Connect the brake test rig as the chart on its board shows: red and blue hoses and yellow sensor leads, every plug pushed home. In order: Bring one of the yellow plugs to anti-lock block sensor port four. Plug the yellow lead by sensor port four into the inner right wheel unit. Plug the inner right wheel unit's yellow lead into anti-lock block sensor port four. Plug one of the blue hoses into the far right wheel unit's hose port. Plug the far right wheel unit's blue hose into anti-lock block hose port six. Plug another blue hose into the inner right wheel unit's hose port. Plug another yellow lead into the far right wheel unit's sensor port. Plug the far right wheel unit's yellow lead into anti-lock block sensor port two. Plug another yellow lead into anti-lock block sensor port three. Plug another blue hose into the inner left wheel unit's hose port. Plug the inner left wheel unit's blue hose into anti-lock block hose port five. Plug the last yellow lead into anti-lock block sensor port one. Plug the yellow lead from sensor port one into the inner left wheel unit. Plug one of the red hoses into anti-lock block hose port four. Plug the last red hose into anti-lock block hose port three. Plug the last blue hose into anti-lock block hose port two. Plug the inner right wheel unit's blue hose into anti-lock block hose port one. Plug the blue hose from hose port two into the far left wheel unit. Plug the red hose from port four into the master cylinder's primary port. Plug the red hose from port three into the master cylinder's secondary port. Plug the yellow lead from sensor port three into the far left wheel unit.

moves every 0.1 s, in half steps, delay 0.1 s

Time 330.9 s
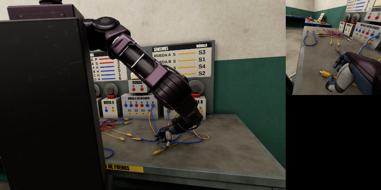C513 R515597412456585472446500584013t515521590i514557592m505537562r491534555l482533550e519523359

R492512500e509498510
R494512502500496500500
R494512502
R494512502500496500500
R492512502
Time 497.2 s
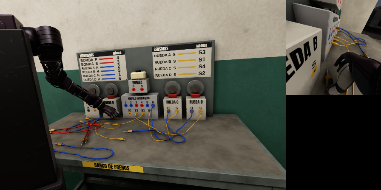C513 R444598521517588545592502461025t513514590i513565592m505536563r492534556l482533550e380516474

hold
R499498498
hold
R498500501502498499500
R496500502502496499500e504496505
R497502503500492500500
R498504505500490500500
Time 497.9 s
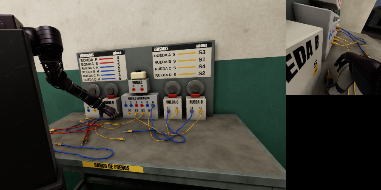C513 R444598521518587546592501461025t513514590i513565592m505536563r492534556l482533550e380516474

R498506505500488500500
R497508503502486499500
R496508502503488501500
R497508499e506500504
R497510497500498500500e509502505
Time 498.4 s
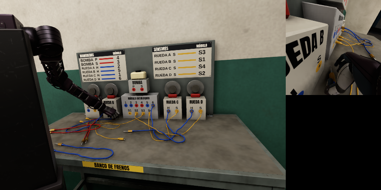C513 R443600523513587548596502471025t513514590i513565592m505536563r492534556l482533550e381517474

R497510499
R497510499
R497510499
R499510498
R499506498
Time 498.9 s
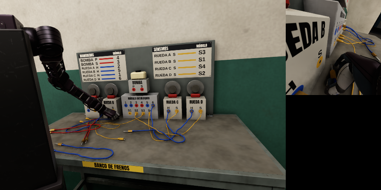C513 R443603523512587548596502472025t513514590i513565592m505536563r492534556l482533550e382518474

R499504498
hold
hold
hold
R498498494500502500500e505492507
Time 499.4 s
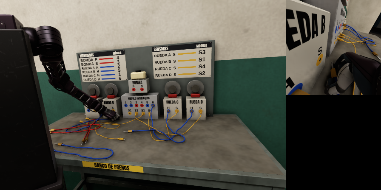C513 R443604523512587548596502472025t513514590i513565592m505536563r492534556l482533550e383520474

R498500490500506500500
R498500486500512500500
R499502481500516500500
R499500481500518500500
R499500481500518500500e504492509
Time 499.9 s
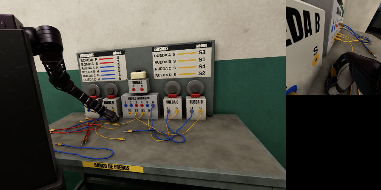C513 R443605521516587547594502465025t513514590i513565592m505536563r492534556l482533550e383519474

R499498481500520500500
R497498482500522500500
R497498482500524500500
R497498482500522500500
R498498484500522500500
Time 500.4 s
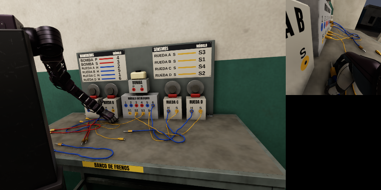C513 R443605517524587543586502449025t513514590i513565592m505536563r492534556l482533550e384517476

R496498484500522500500
R497498486500518500500
R498498490500514500500
R500498494
hold
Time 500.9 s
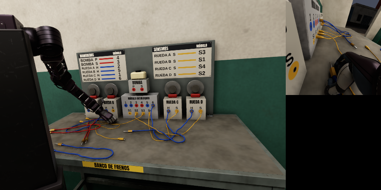C513 R442605513531587538576502435025t513513590i513565592m505536563r492534556l482533550e385517476

hold
R499500498500502500500t501505500i501494500
R499498498501506502500t501511500i501489500
R497498497501510502500i501492500
R495498498500512500500i501495500
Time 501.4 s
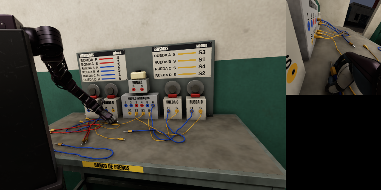C513 R442605513532587537573503432015t514519590i514558592m505536563r492534556l482533550e386517477

R493498499500514500500t500499500i501497499
R493496499501514502500t500500498i501493496m500500498r500500498l501500498
R495498498503514501500t500506496i502488493m500500497
R495498498503514501500t501509496i502489494r500500497
R496498500500510500500t501512496i502488496m500500497l501500498
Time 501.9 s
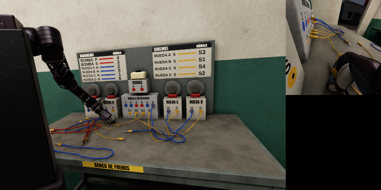C513 R441604513535587534565504424007t514523589i516549588m505536560r492534554l482533549e388517477

R497498499500508500500t501512496i501492500m500500497r500500498
Rt500508498i500496502r500500498l501500498
Rt500503499i500501503m500500498r500500498l500500498
Rt499499500i499503502m500500498r500500498
Rt499498500i499504502r500500498l500500498
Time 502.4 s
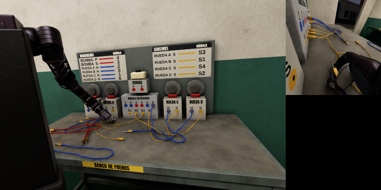C513 R441604513537587532561504421000t515528589i516544590m505537556r492534551l483533546e390518478

Ri500500501r500501499l500501499
Rt500502500i500497500m500500501
Ri500497499m500500502l500501501
Rt500501500i500500499r500501501
Rt500497500i499507500m500500502r500500503l500500501
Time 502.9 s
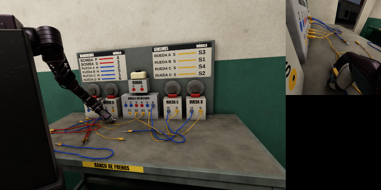C513 R441604513537587532561504421001t515527590i516544591m506537555r492534550l482534545e390518478

Rt499493501i498513501m500498504r500499504l501498503
Rt499492502i498514501m500498504r500499504
Rt499493501m500499504
Rt500497500m500501504l500500501
Rt500499499r500500501
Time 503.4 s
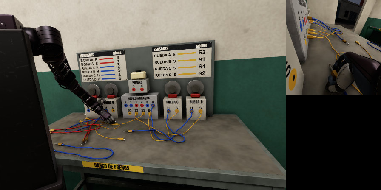C513 R441604513537587532561504421016t514519592i514559592m506536560r492534555l483532548e390518478

hold
Rl500501501
hold
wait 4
R497498499500502500500t500502499i500497499
R496498500501506502500t500507498i501493497m500500498r500501498l500500499
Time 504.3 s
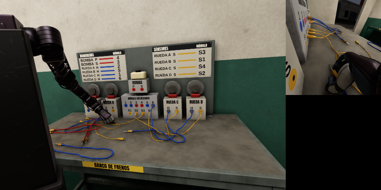C513 R441604513537587532561504421018t514518591i514560592m506537563r492533555l482533550e390518478

R494498500503508501500t500504499i500496499m500500499r499500500l499500500
R494498500504512500500t501509498i501493498m500500498r500500498l500500499
R494498500505514502500t500498501i499503502m500500501r500500501l500500501
R494498500503516503500
R492496501503516503500i499505502
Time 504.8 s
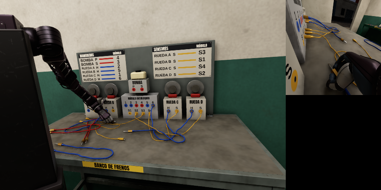C513 R440604514538587531554506416007t515525589i515554590m506537561r492534554l482533549e392518478

R492496501503514501500i500502500e512508497
R489498500505514502500e511510495
R488500498505514502500e514508497
R491498499505516502500e515504500
R490500497505516502500e514502503
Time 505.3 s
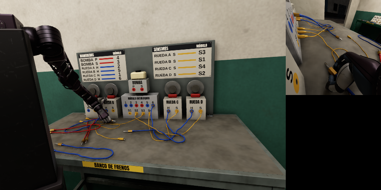C513 R438604515541587529543510410014t514521590i514558591m506537562r492534555l482533550e395519478

R490498497505516502500i500499500e510500504
R488498498505514502500
R488498498503514501500
R488496496503512501500
R490496497503510501500
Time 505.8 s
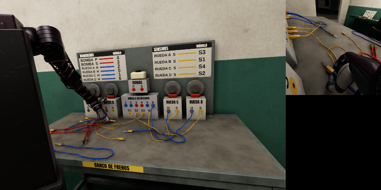C513 R435604515543586527530514406014t514521590i514557591m506537562r492534555l482533550e398519478

R489498500503508501500
R493500499
R495498498500502500500
hold
R499498498
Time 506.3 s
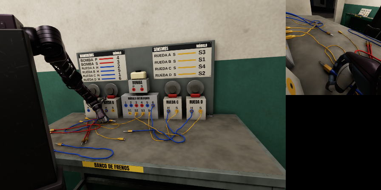C513 R433604515544586525525515404014t514521590i514557591m506537562r492534555l482533550e399520478

hold
hold
Rt500504500i500497500
Rt500504499i500496499
Rt500503500i500497500
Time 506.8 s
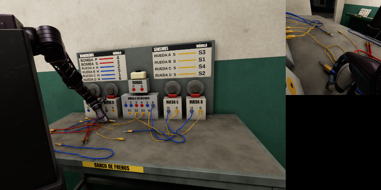C513 R433604515544586525525515404012t514522590i514556591m506537562r492534555l482533550e399520478

Rt501504499i501496499m500500499r500500499l500500499
Rt501500501i500500501m499500500r500499500l501500500
Rt501503499i501495499m500500499r500500499l500500499
Rt500499501i500502501m500500501r500500501l500500501
hold
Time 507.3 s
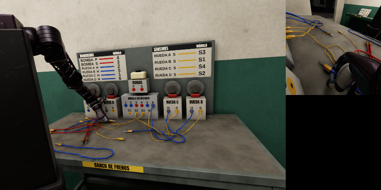C513 R433604515544586525525515404006t515526590i515552591m505537562r492534555l482533550e399520478

hold
R498500496
hold
R497502497
hold
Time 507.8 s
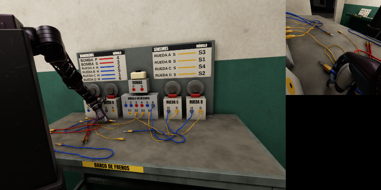C513 R433604515544586525525515404008t515525591i515555592m505537563r492534556l482533551e399520478

R499502498
Ri499500500
hold
hold
hold
Rt500505499i501495500
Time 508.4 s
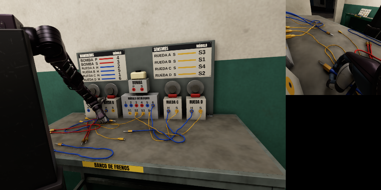C513 R433604515544586525525515404008t515525591i515554592m505537563r492534556l482533551e401521478

hold
Rt500504500
Ri500495500
Rt500496500i500495500
Ri500495500
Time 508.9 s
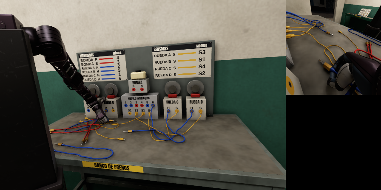C513 R433605515544586525525515404002t515529591i515550592m505537563r492534556l482533551e401521478

Rt500501499i500498499l500500499
Rt501507497i501496497m500500498r500500498l500500498
Rt501508497i501496497m500500497l501500498
Rt501507498r500500497l501500498
Ri500497499m500500497l501500498
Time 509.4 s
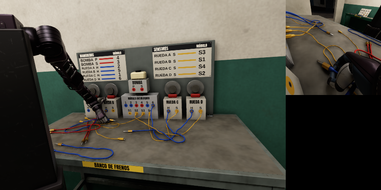C513 R433605515544586525525515404000t515531589i516544590m506537561r492534554l482533549e401521478

Rt500503499m500500497r500500498
Rt500504499i501496499r500500498l500500498
Rt499502502i500498502m500500504r500500503l500500503
Rt499503502i500498501
Ri500497500l500500503
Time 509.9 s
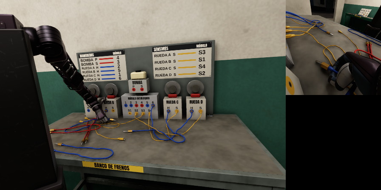C513 R433605515544586525525515404000t515533589i517542590m506537558r492534552l483533547e401521478

Rt500505500
Rt500506499
hold
Rt501494498i499509499
Rt501490499i498515499
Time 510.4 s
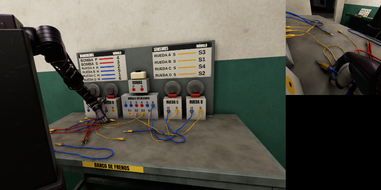C513 R433605515544586525525515404000t514534592i516543592m506537562r492534556l482533550e401521478

Ri498516498
Rt500494500i498513499
hold
hold
Ri499502501
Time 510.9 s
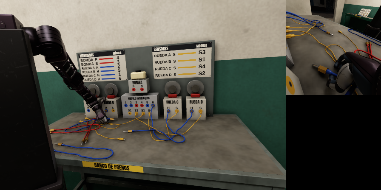C513 R433604515544586525525515404011t515525591i514559590m506537562r492534556l482533550e401521478

Ri500500502
Ri500499502
R503498497i500498502
R505498496i500497501
R505498496i500497501
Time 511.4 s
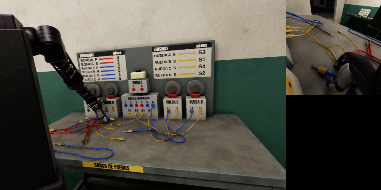C513 R433604515544586525524515404011t515524591i514559591m506537562r492534556l482533550e401521478

R503498497i500497500
Ri500497500
hold
Ri500498500
hold
hold
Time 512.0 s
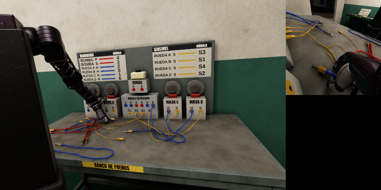C513 R434604514544586525524515404009t515524591i514554592m506537562r492534556l482533550e400520478

hold
R499498498505500502500t499496500i499504500
R501498497510500503500i499505499
R501496497517500504500i499506499e454478504
R501496497521500504500i499505500e451476502
R502494499524500505500e456474503
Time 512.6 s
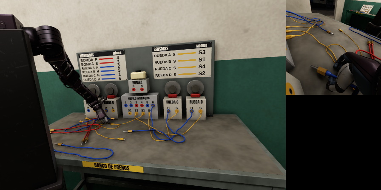C513 R434604515542585530524521405013t514521591i514557591m506537562r492534556l482533550e394517479

R502496499524500505500e465474505
R502496499524500505500i499503501e474476504
R504498498524500505500e481476506
R504498500521500504500
R503500501516500502500
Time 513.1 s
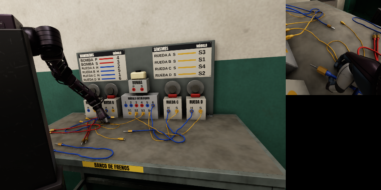C513 R434603515539580545523539411015t513520591i514560591m506537562r492534556l482533550e385510480

Ri500501501
hold
Ri500500501
hold
Ri499500502
hold
Ri499500501
R499500503t500489501i498514502
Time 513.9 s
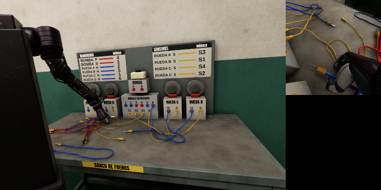C513 R435602515538577552522547414015t513520591i514559592m506537562r492534556l482533550e384508481

R501494502t499485505i497521505
R500490500t499484505i498523505
R499488498i499519502
R498490496t500497500i499516500
R499492498i499513499
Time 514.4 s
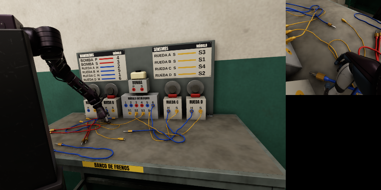C513 R435599516538577552522547415040t512504596i512577597m506537562r492534556l482533550e383506481

Rt500501500
Ri500504499
R499500498i500501500
Ri500499500
Ri500497500
Ri500495500
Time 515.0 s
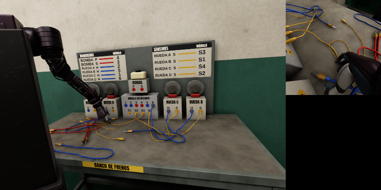C513 R435599516538577552522547415042t513505596i512583597m506537562r492534556l482533550e383505482

Ri500494500
Ri500494500
hold
Rt500503497i500492495
R498498501500498500500t501511495i501487495
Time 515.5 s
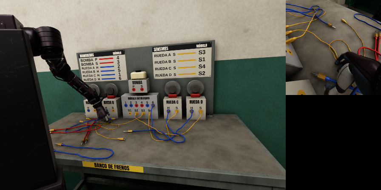C513 R435599516538577552522547415038t512505596i512575597m506537562r492534556l482533550e383505482

R500498504497494499500t501511495
R504498509493490499500t501509497i501491499
R505498511490488497500t502511498i501494499
R502500510492488497500t501509499i501495499
R502500510492488497500i501495500
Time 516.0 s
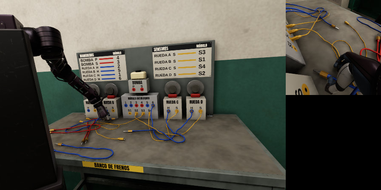C513 R436599518535579551529543414016t514520591i514559592m506537562r492534556l482533550e384506482

R501498508492486497500t499497500i500498500
R501498508490486497500t500498499i501493498m500500498r500500498l500500499
R499502509490488496500t500499500i500498500m499500500r499500500l499500500
R499508507490490496500t500503500l500500501
R497510503491492495500t500501500i500499500m500500501r500500501l500500501
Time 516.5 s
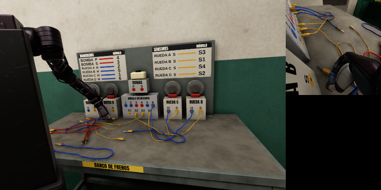C513 R436599521532582548539534415011t514522590i515553591m505537561r491534555l482533550e386509481

R497506503494494496500t501506498i501493497m500500498r500500498l501500499
Rt500501500i500498500m501500500r501500500l500500499
Ri499502501m500500501
Ri499505502r500500501l500500501
hold
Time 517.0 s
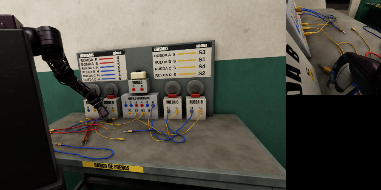C513 R436601522532583546543530415007t514525590i515552591m505536562r492534555l482533549e388512480

hold
R499500498
hold
R500502496
R500504496498500501500
R498506496
R498504496
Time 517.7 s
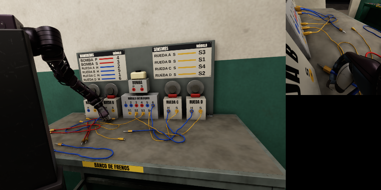C513 R436601522532583545543530415009t514524590i515555592m505537563r492534555l482533550e388513480

R500504496499500498500
R499504498
R499504498
R499504498
R499504498
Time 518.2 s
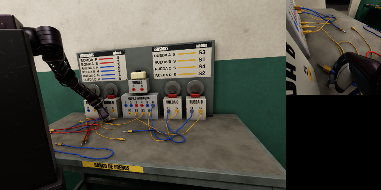C513 R436603521533583545543529414009t514524590i515555592m505537563r492534555l482533550e390515479

hold
R498500496
R498500496
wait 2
Rt501505500i501495500
hold
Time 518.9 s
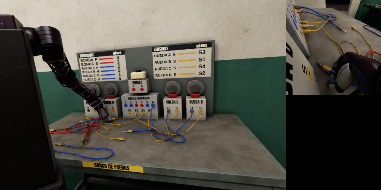C513 R436604521533583545543529414009t514524590i515554592m505537563r492534555l482533550e390516479

Rt500504500
Ri500495500
Rt500496500i500497500
Rt500501499i500496498m500500499r500500499l500500499
Rt501506497i502493496m500500497r500500497l501500498
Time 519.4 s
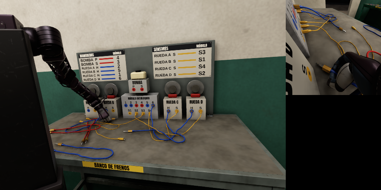C513 R436604521532583545543529414004t515526590i515548592m505537563r492534555l482533550e390516479

Rt501509497i502492496
Rt501508497m500500497l501500498
Rt500506498i500494497m500500497r500500498l501500498
Ri500493496r500500498
Rm500500497r500500498l500500498
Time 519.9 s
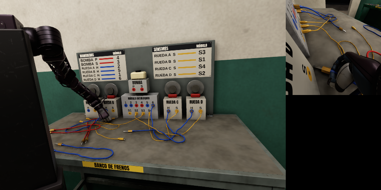C513 R436604521532583545543529414001t514528590i516547592m505537558r492534552l483533547e390516479

Rt501506498r500500498l500500498
Rm500500497r500500498
Rr500500498l500500498
Rm500500498r500501498
hold
hold
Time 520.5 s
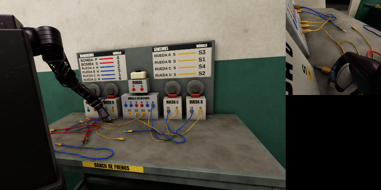C513 R436604521532583545543529414000t514529590i516546591m505537554r492534549l482533544e390516479

Rm500501499r500501499l500501499
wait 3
Rr499501499l500501500
hold
hold
R501492493
R504484488499502498500
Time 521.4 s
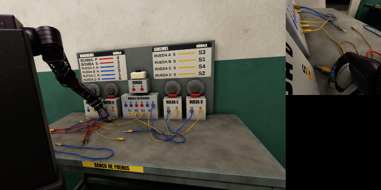C513 R436604521532583545543529414001t514529590i516546591m505538553r491536547l482535543e390516479

R507480480
R511480474497504497500
R518484469495506498500
R524488469495508498500
R530490468496508495500
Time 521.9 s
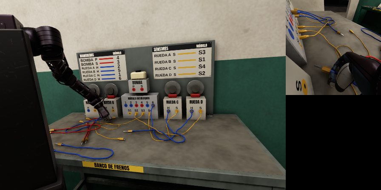C513 R438600517535584542541526413001t514529590i516546591m505538553r491536547l482535543e386511480

R535492469496508495500
R535492469494508496500
R533492469494506496500
R530490468
R528488469497500497500
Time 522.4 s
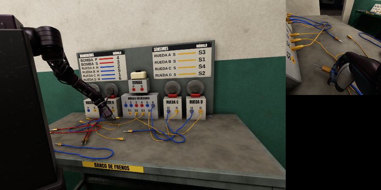C513 R446599510540584536536522409001t514529590i516546591m505538553r491536547l482535543e388511481

R528486469497498499500
R529486471497496499500
R529486471497496499500
R530486473497496499500
R530486473497496499500
